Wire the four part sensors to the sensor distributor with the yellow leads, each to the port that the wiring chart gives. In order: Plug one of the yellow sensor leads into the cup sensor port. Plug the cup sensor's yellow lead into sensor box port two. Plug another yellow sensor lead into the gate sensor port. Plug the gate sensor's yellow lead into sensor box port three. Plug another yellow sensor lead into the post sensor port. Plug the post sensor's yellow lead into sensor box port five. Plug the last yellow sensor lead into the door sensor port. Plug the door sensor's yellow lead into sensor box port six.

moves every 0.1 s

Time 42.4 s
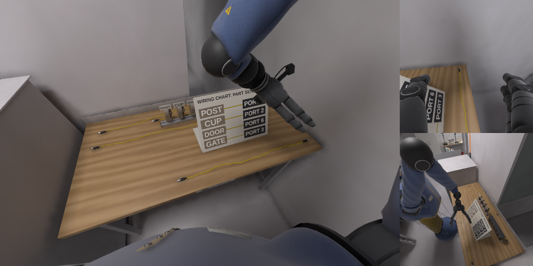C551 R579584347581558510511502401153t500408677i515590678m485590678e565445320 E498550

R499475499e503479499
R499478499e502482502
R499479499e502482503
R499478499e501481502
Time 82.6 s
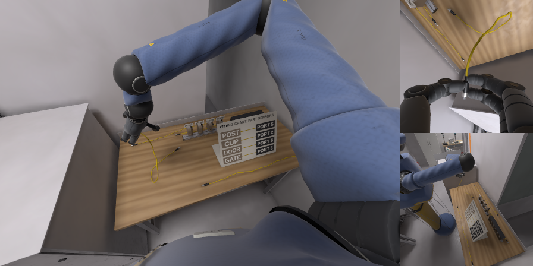C549 R427622357457582537465523409005t500485658i515511660m485513659e547519381 E485548

R543533523498514502500e540527507
R543532523498514501500e540527505
R544531524498514501500e543527503
R545530524498514501500e546528501
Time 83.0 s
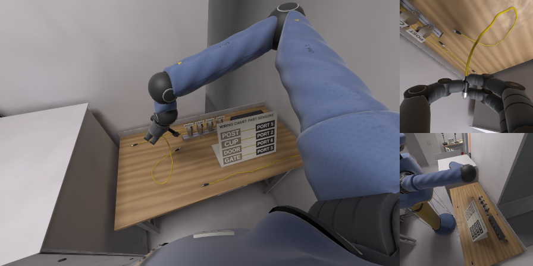C549 R447637368463583543446518418005t500485658i515511660m485513659e564531383 E485548

R547526525498514502500e549522497
R547522526498515502500
R548517527497515501500
R549517527495515501500
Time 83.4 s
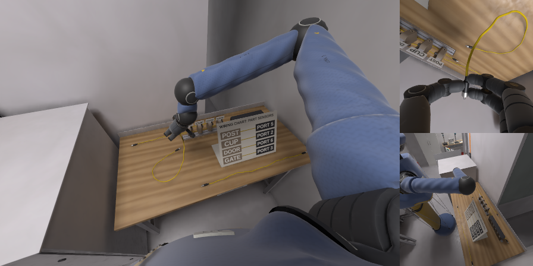C549 R468646381470584546429513431005t500485658i515511660m485513659e585539381 E485548

R547521527492515499500e551515487
R544525526489514497500e540511488
R537528523485512496500e531512490
R532531520483511495500e521514493
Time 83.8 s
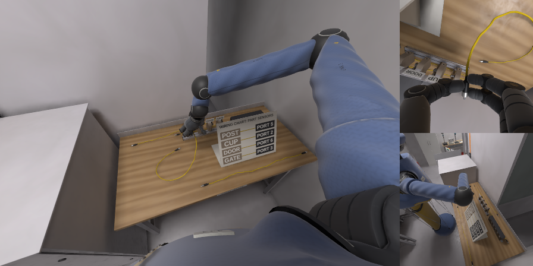C549 R486659392482592534416504445005t500485658i515511660m485513659e602545376 E485548

R528533518483509494500e510515497
R526534517483508493500e502514500
R524535517483508493500
R522536516483508493500
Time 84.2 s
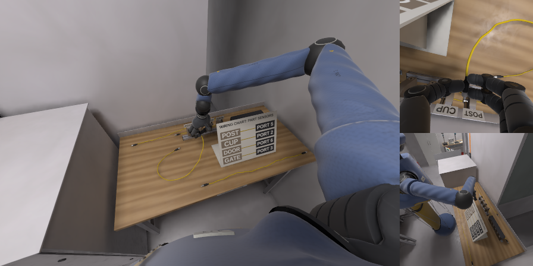C549 R498675399494599510410499456005t500485658i515511660m485513659e604551375 E485548

R519537515486507493500
R515538514489505494500
R507538511494503496500e482521506
R500535510498502498500e483520505
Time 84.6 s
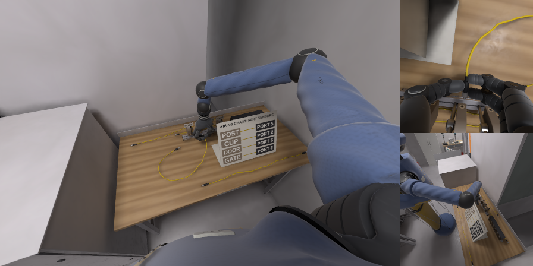C549 R504691405501600495407499462005t500485658i515511660m485513659e597559378 E485548

R497527509e485517504
R496518509
R497510505
hold
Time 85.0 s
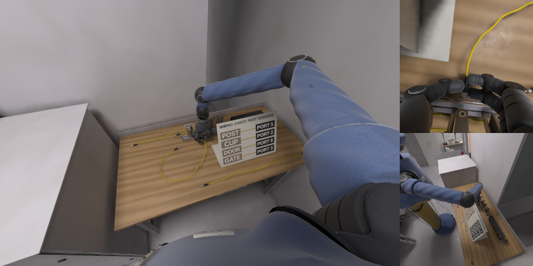C549 R503700408501600495407499463005t500485658i515511660m485513659e592565379 E485548

hold
hold
hold
R499499499
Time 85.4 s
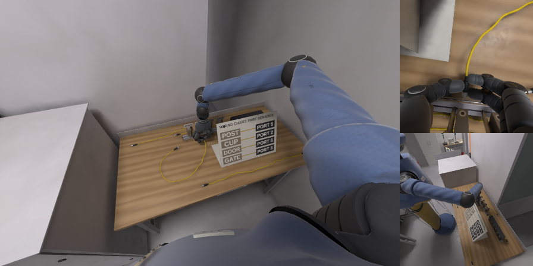C549 R502700408501600495407499463005t500485658i515511660m485513659e592565379 E485548

hold
R498499499
hold
hold
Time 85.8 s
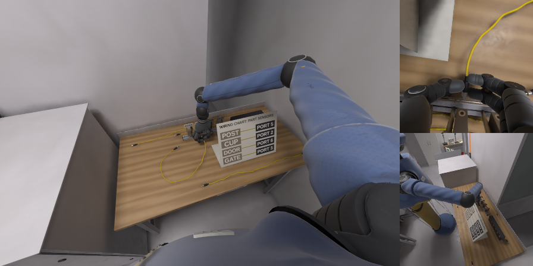C549 R502700409501600495407499463005t500485658i515511660m485513659e592565379 E485548

hold
R499498499t500512493i500490495m500490495
R498498501t500514492i500489494m500489495
R498498503
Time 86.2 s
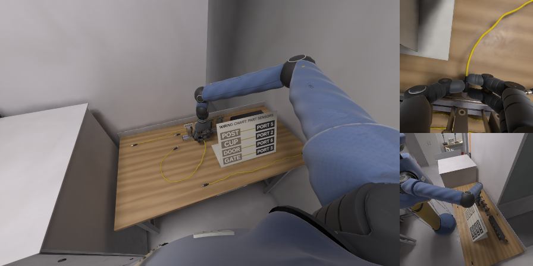C549 R502700409501600495407499463004t500485658i515511660m485513660e592565379 E485548

R497498504500501500500i500488494m500488494
R497498503
R497498503500501500500
R497497504
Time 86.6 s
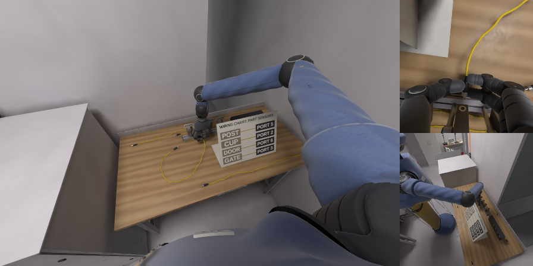C549 R501700411501600495407499464004t500485658i515510660m485513660e591565379 E485548

R497497504500501500500
R498498503
R498498503501501499500
R497498504
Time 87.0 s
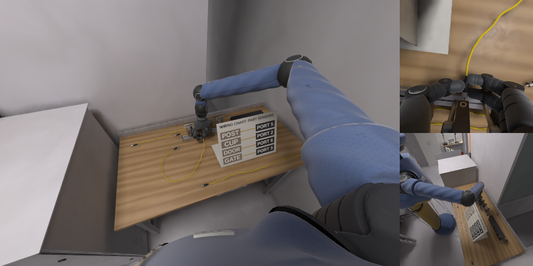C549 R500699413501600495406500465004t500485658i515510660m485513660e589565380 E485548

R497498504500501500500
R498498504
R498498504
R498499504
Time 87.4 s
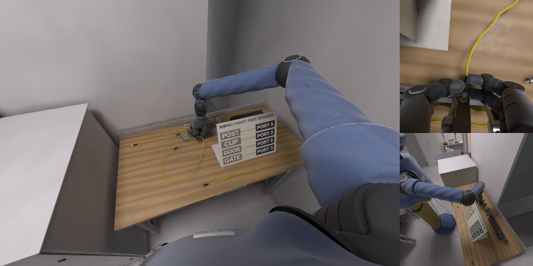C549 R499699416501600495406499466004t500485658i515510660m485513660e588566380 E485548

R498498504
R497497505
R497497505
R497497506
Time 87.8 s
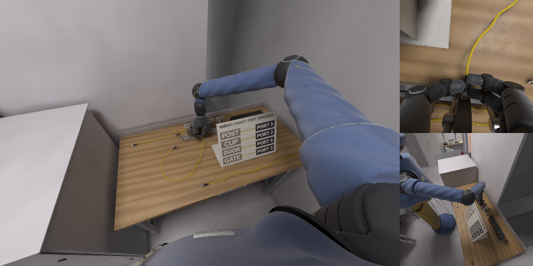C549 R499699417501600495406499466003t500486658i515510660m485512660e586566381 E485548

R496497507
R496497509
R496498509
R495498510
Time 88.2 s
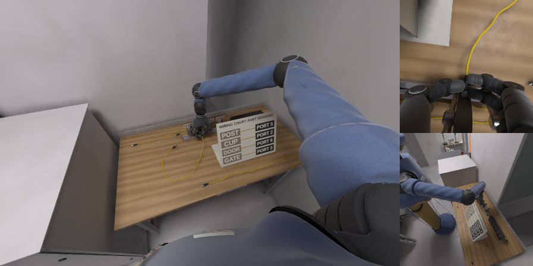C549 R498699419501600495406499465003t500486658i515510660m485512660e585566382 E485548

R494498512
R499499500500500500500
R499498499500501500500
hold
